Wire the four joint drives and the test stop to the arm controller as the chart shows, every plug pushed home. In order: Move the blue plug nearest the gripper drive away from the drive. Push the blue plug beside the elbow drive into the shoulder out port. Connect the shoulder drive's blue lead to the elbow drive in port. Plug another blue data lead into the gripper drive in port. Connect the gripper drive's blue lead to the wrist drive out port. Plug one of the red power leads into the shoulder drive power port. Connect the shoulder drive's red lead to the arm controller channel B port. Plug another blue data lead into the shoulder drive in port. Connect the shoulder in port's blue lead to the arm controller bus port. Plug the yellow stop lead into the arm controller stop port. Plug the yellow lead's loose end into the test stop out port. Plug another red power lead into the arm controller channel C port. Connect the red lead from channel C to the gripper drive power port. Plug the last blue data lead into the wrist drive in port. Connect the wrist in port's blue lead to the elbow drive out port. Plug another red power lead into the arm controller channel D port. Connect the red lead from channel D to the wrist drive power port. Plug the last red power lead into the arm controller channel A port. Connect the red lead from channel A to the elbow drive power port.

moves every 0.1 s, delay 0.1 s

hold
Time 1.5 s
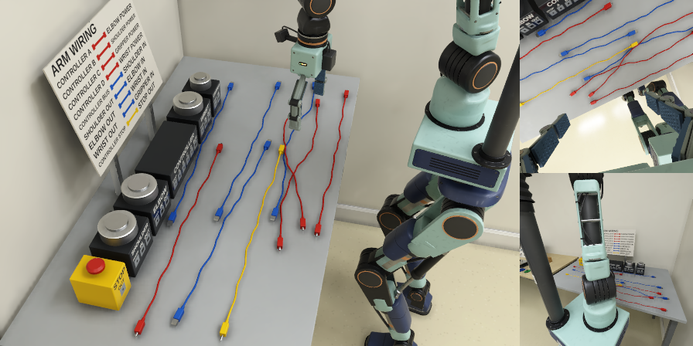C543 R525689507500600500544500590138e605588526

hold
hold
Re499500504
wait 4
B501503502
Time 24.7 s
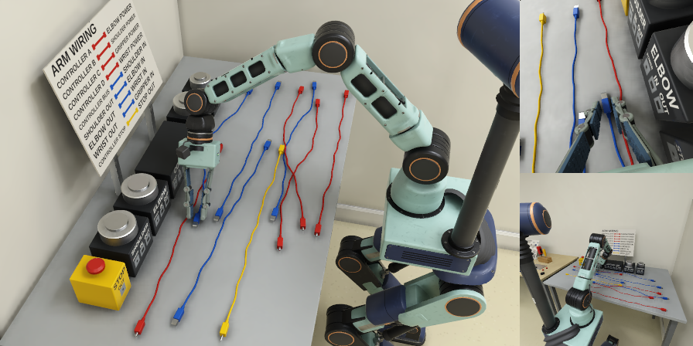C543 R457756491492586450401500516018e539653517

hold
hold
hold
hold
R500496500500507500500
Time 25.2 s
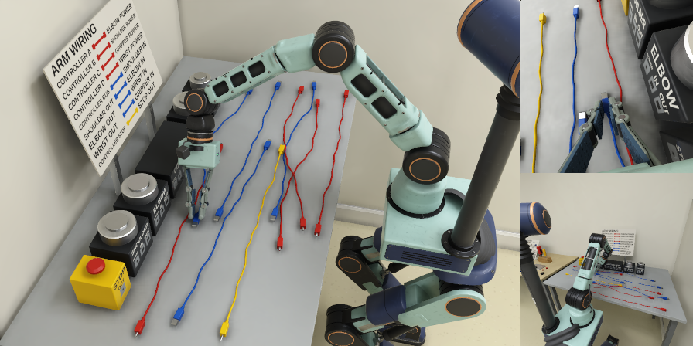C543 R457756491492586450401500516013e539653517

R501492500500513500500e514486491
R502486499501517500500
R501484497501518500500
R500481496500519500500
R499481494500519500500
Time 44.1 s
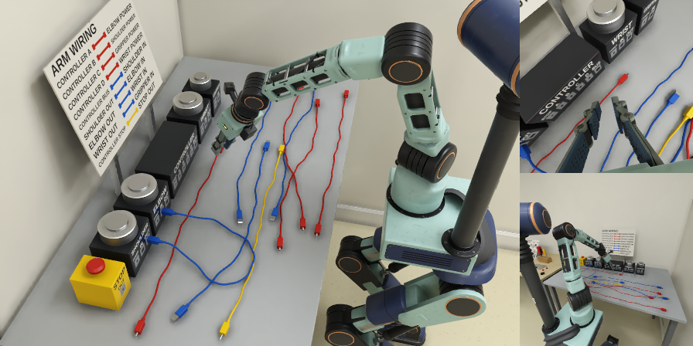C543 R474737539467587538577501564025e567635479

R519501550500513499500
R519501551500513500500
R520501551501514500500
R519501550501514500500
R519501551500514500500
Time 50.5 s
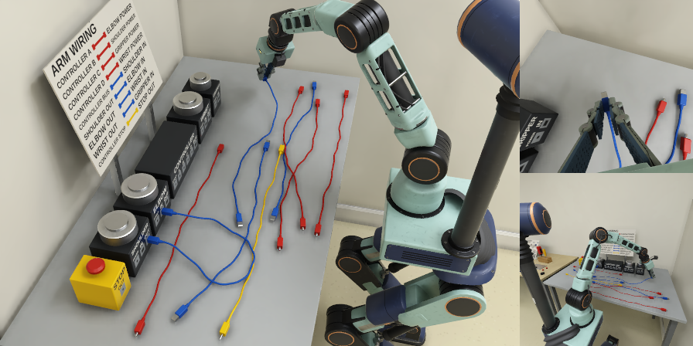C543 R502739624479587546591500542013e554643521

R482500481499481501500
R482503482499481501500
R482504483500482500500
R481505484500482500500
R481507486500482501500
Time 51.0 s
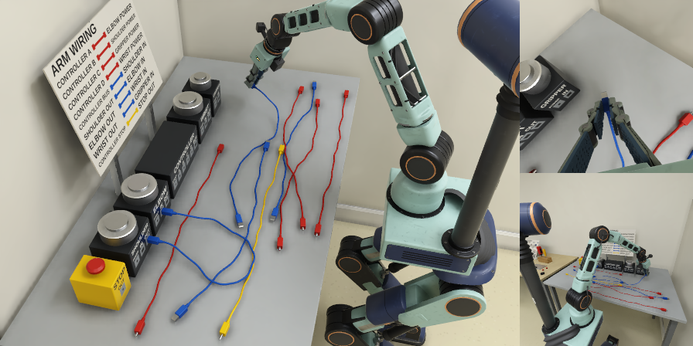C543 R491740614464587534569500573013e562640526

R481510488499482501500
R481512489499481500500
R483512491500481500500
R486511494500482501500
R490510497500484501500
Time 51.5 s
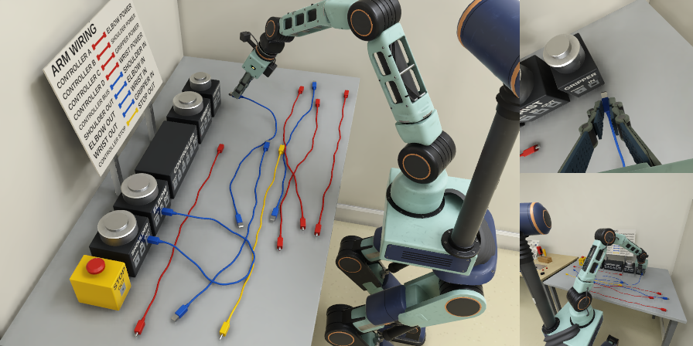C543 R481745609455587521543500590013e562643533

R493508499500486500500
R497504500500492500500
hold
hold
hold
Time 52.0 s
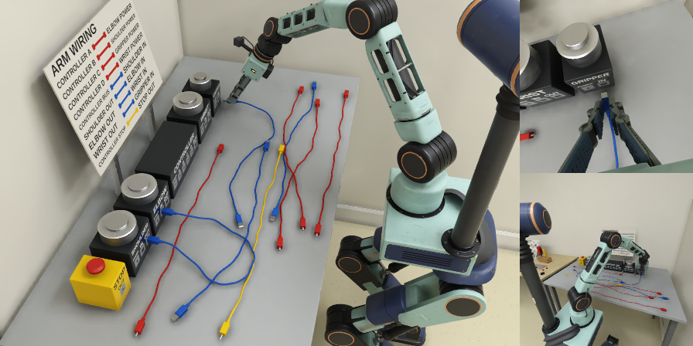C543 R478749608452587512524500597013e562646540

R496500502
R492499505
R490500505
R490500503
R490500503
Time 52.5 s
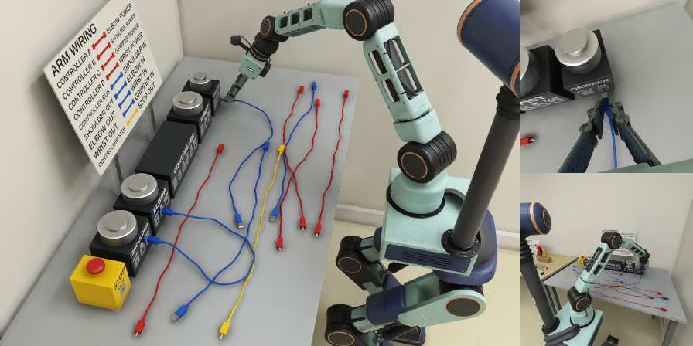C543 R476748609452587512524500597013e560648541

R490500503
R492500501
hold
hold
R493501501
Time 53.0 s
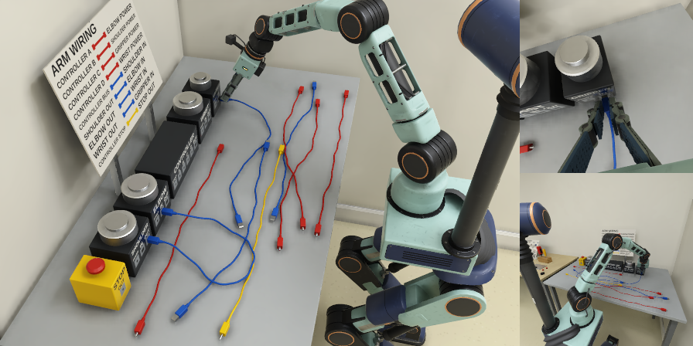C543 R473748610453587512524500597013e558650542

R490502502
R489502502
R488503502
hold
hold
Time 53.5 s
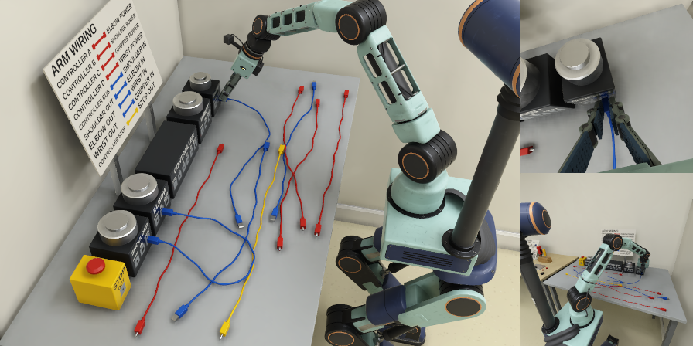C543 R471748611453587512524500597013e556651543

R496501500
R500500499
R501500499
hold
hold
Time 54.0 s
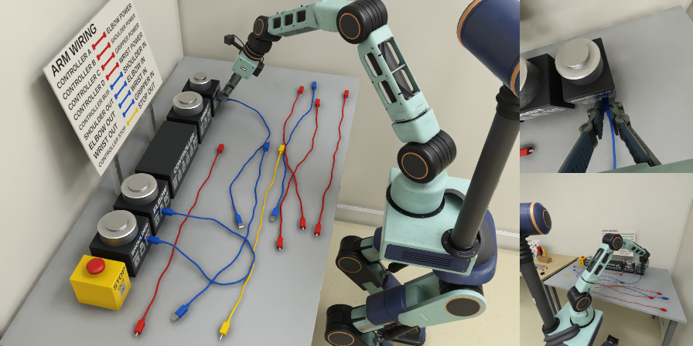C543 R471748611452587512525500597013e558650542

R500500499500500500512
hold
hold
hold
hold
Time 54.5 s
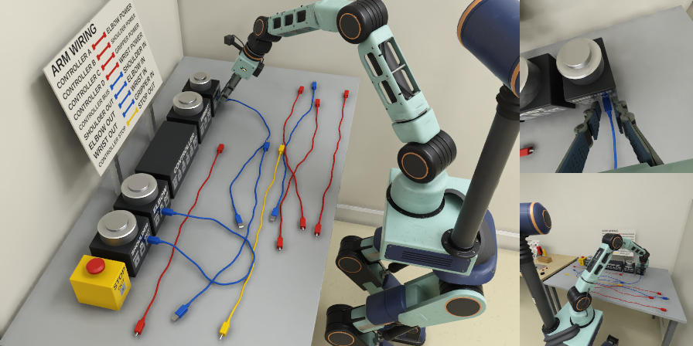C543 R471748610452587512525500597025e558650542

hold
hold
R507492498500493500500e505497500
R514485494500487500500
R519480487500484500500
R520481478499482500500
